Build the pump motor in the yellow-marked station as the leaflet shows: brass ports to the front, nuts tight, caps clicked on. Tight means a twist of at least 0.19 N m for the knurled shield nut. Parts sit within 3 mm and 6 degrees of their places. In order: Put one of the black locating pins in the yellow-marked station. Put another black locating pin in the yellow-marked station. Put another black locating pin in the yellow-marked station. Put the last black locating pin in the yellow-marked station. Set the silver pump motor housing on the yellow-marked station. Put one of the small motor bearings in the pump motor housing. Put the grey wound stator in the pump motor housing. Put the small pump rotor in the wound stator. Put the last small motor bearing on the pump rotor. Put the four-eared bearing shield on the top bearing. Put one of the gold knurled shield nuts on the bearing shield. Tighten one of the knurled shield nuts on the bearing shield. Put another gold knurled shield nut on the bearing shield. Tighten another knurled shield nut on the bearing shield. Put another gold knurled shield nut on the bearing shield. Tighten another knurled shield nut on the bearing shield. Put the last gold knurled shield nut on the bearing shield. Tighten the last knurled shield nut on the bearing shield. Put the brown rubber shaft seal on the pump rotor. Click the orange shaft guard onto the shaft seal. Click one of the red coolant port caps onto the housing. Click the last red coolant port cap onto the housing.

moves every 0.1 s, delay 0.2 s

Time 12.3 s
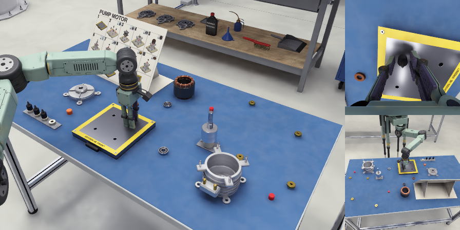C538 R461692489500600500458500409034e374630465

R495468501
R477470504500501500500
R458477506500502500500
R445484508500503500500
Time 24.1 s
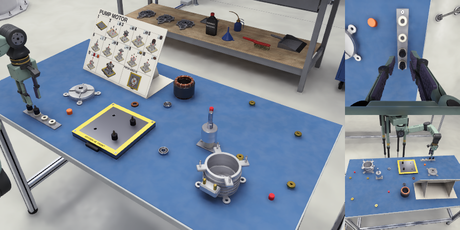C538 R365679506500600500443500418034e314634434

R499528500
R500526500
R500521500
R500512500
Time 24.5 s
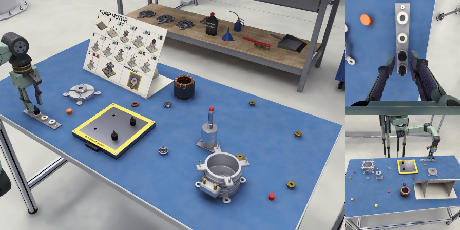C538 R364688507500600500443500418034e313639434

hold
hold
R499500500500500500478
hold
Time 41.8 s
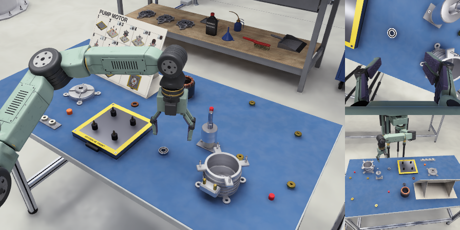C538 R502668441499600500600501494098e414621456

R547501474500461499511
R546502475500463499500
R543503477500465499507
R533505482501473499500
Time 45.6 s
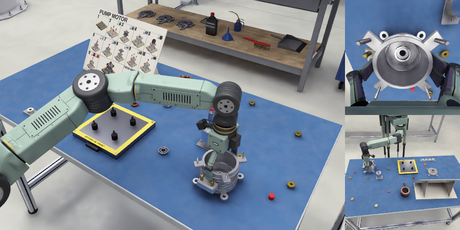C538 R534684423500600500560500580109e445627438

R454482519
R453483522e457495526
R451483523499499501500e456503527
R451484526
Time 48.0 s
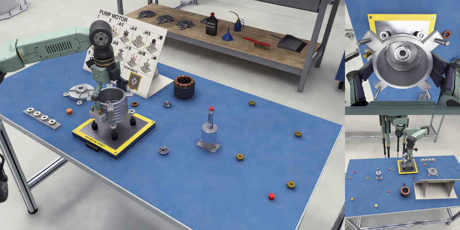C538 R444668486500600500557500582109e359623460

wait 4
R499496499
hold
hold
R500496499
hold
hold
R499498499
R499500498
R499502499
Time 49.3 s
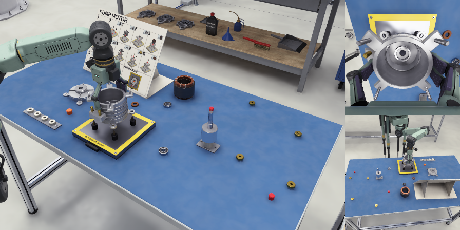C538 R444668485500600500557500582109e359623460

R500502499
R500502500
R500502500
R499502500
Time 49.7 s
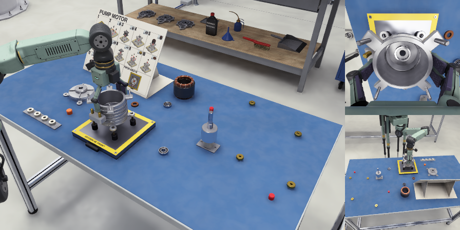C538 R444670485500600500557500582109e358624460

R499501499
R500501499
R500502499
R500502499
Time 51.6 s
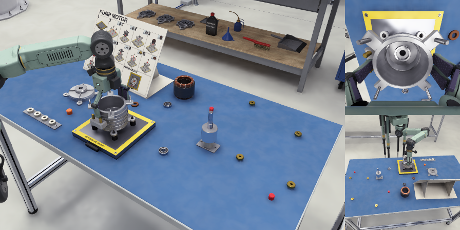C538 R444676485500600500557500582120e358627461

hold
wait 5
R501491500
R501481500
R500471500
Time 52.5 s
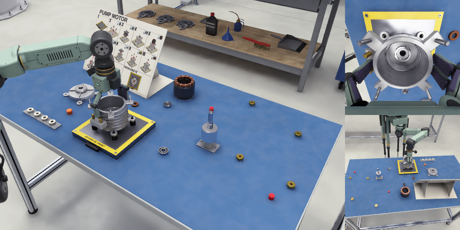C538 R444676485500600500557500582120e358627461

R500467500500500500495
R503470500501502500500
R507479499500505500500
R516489498500511500500
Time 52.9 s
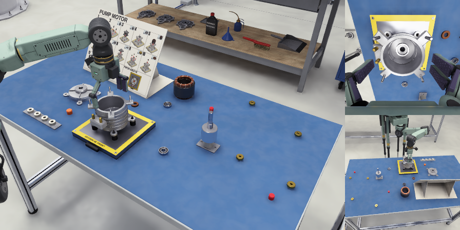C538 R444664485500600500557500582119e359623459

R525494497500518500488
R530497495500522500500
R531498494500523500478
R535500490501527500500
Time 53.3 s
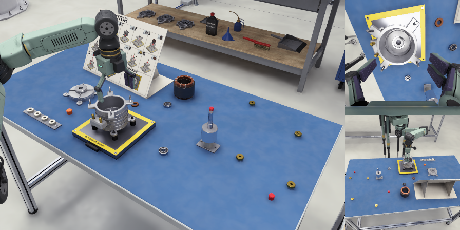C538 R452659484500600500572500570109e366620460

R540503486501532500480
R542507480500536500500
R540510477500536500478
R537514473500536499500e531513503
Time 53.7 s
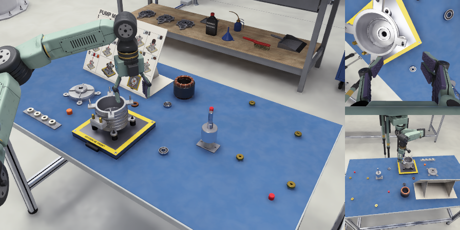C538 R467660480500600500594500535083e379622462

R535519470501536499482e529517503
R532528467500535499500
R528534467500531500486
R521541471500526500500
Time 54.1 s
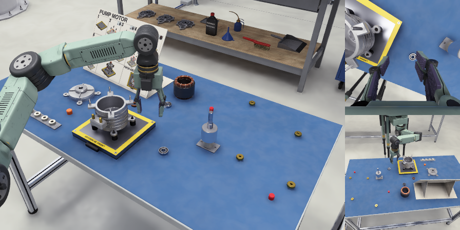C538 R482666468500600500599500484058e393627464

R514543478500519500500
R507538488500511499500
R503526495
R500513499
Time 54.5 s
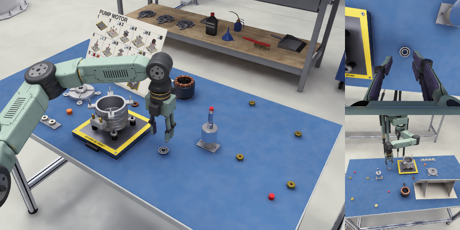C538 R490683458499600500588501452047e401636465

hold
R500500500500500500500
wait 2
R501509500
R502517500
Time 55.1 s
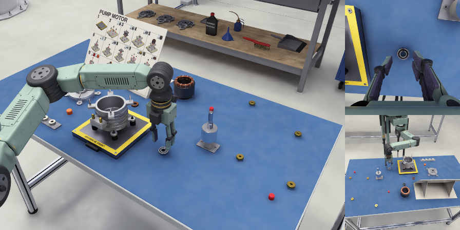C538 R490688457500600500587500451047e401639466

R502523500
R501521500
R500513499
R500504500
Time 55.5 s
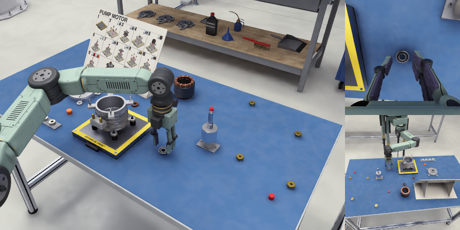C538 R491694457500600500587500451047e402642466

hold
R500500500500500500478
R500500500
hold
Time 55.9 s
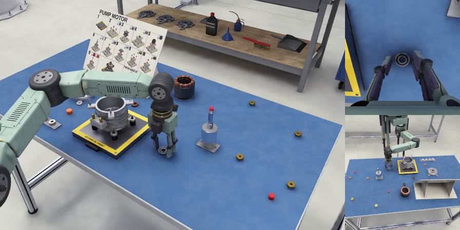C538 R491697457500600500587500451047e402643467

hold
hold
hold
hold
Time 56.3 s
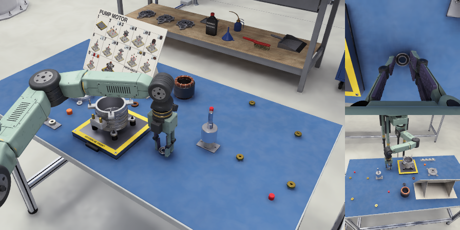C538 R491697457500600500587500451033e402643467

hold
R500491500500500500490
R499481501
R495466503
R489457506
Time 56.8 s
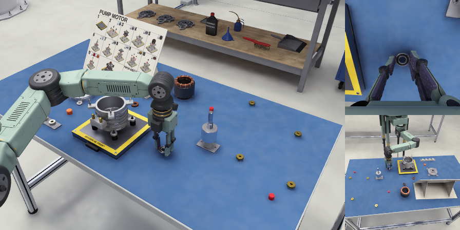C538 R491695457500600500587500451033e402643466

R481452512500501500500e485481499
R474454516500502500500
R467458521
R463465523500502501500
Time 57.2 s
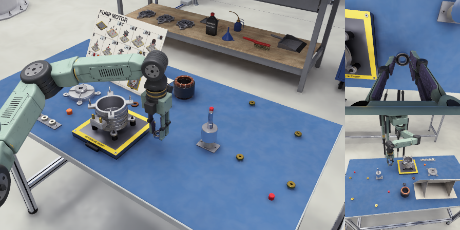C538 R485677460500600501586500450033e398635466

R459470525500502501500e464478495
R457474526500503501500e461478493
R455479527
R454483529500502500500
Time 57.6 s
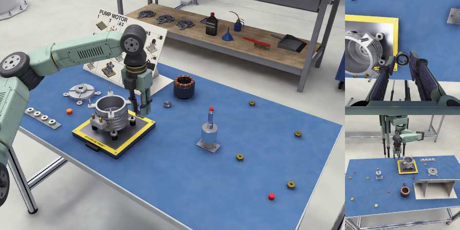C538 R470663470500600501585500447033e385628465

R455490529500502500500
R459495526500503501500
R470502519
R483508511
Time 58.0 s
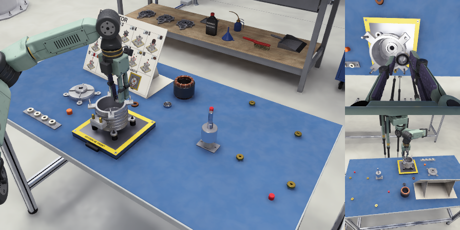C538 R451657481501600500583500444033e369625463

R493514505e490501498
R498516501e492495496
R499512500e495494496
hold
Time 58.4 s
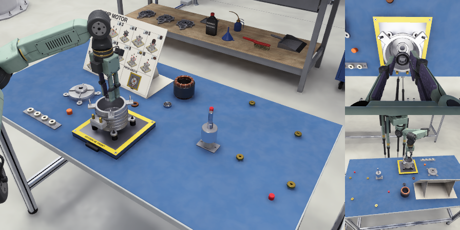C538 R444661485500600500582500443033e362626462

hold
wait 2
R501506499
R501514499
R500521499
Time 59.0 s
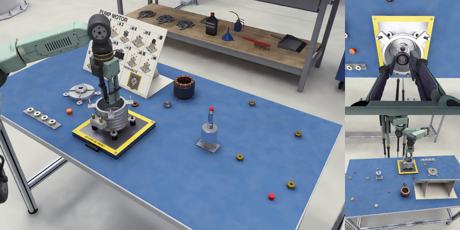C538 R444663485500600500582500443033e360625461

R500525500
R500527500
R500527500
R500523500
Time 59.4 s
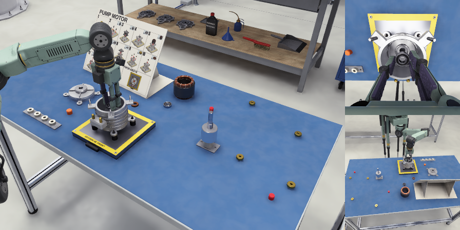C538 R444671485500600500582501443033e359628462

R499517500
R500509500
R500503500
hold
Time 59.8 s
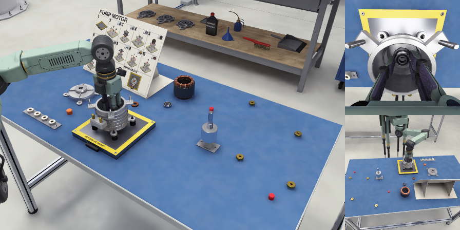C538 R444680485500600500582500443033e358633462

hold
R500501500
R500503500
R499504500
R499504500
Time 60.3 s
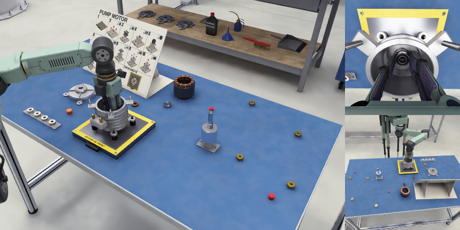C538 R444681485500600500582500443033e358633463

R500504501
R501505500
R500504500
hold
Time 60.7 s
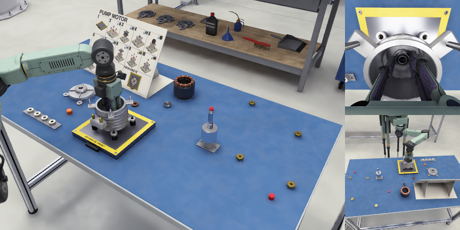C538 R444683485500600500582500443033e357634463

hold
R500501500500500500515
R501500500500500500506
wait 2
R500500500
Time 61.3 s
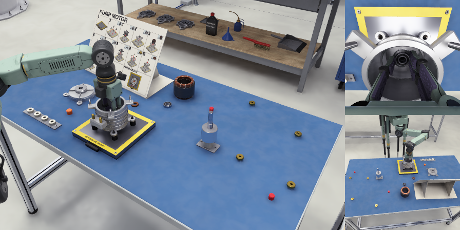C538 R444684485500600500582500443033e357634463

hold
hold
R500491500
R500479500
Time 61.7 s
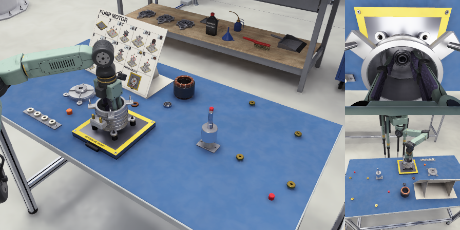C538 R444684485500600500582500443039e357634463

R500464500
R500453500500500500506
R501447501
R504449502500500500519
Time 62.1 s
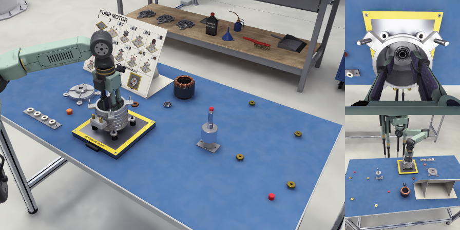C538 R444673485500600500582500443039e358631462

R515463509
R525477515500500500522
R528491517
R525499516500500500520
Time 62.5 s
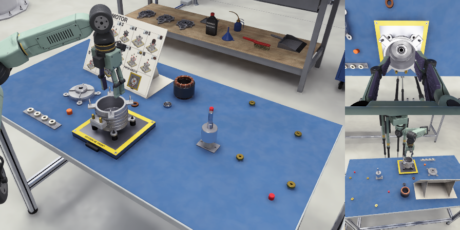C538 R448655488500600500582500443060e364621460

R524506516
R523515515501500500518
R522528514
R519537512501500500507
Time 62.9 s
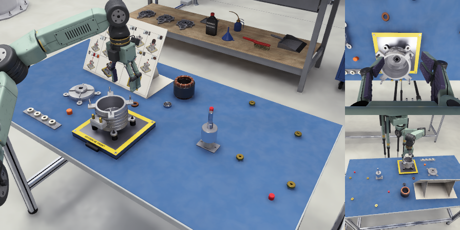C538 R458655494500600499582500443085e377620462

R512536508
R506527504
R501514501
hold
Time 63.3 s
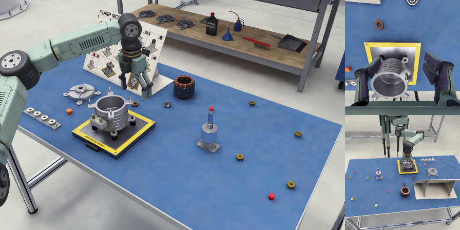C538 R465668498500600500582500443095e384626464

hold
hold
B503499500
B511494500
R500501500 B524486500
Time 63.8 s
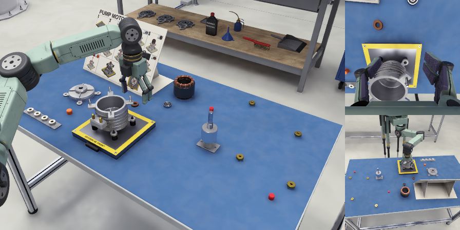C538 R465670499500600500582500443095e383628465

B537479500
B548473500
B553471500
B555469501
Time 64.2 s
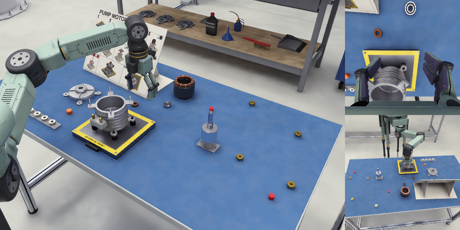C538 R472670505500600501582500443095e390628472

B552470501
B546474500
B538479500
B526485500
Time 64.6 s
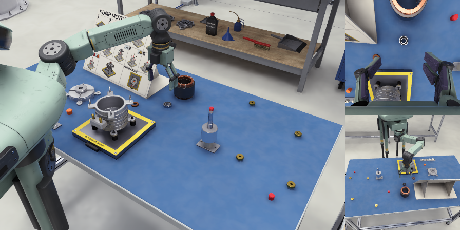C538 R490671523500600500583500444095e408628489

B512493500
hold
hold
hold
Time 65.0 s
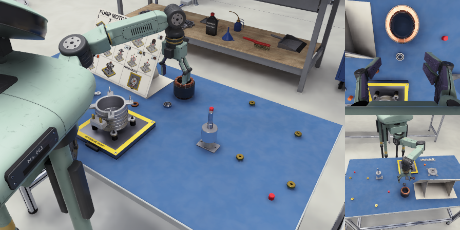C538 R501671532500600500583500444095e418628498

hold
hold
hold
R503498504
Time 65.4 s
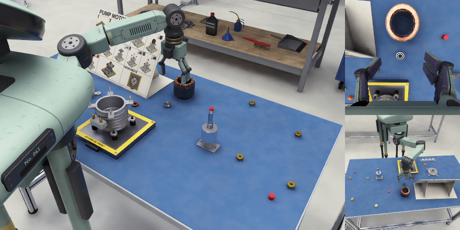C538 R500671531500600500583500443095e418628498

R507496511
R513500520
R519506528
R522512533
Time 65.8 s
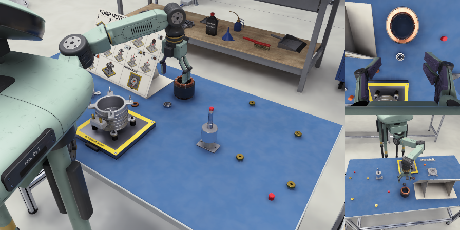C538 R501670533500600500583500444095e420628498

R521515532
R515514523
R510512515
R505506507
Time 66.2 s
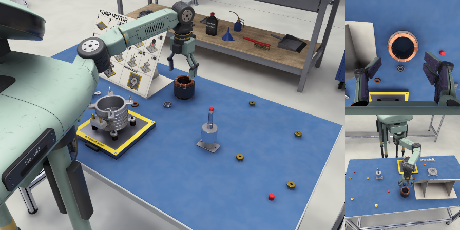C538 R509673545500600499583500444095e435631497

hold
hold
hold
hold
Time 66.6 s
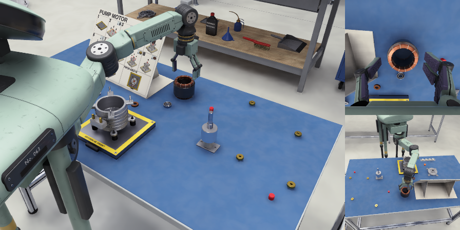C538 R511677549500600500582500443095e440633496

R499508497500503500500
R497515494500506500500
R497520495
R499518497
